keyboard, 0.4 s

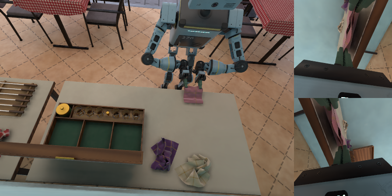R 367 983 683, 2 9 -100, -1 -100 -9, 3. L 479 982 676, -12 10 -99, 0 100 10, 3. Base. Camera 1022, 5 86 50, 100 -6 0

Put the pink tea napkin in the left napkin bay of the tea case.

R> r31 s14 i11 z3 L> a1 r30 s15 i11 l1 z2
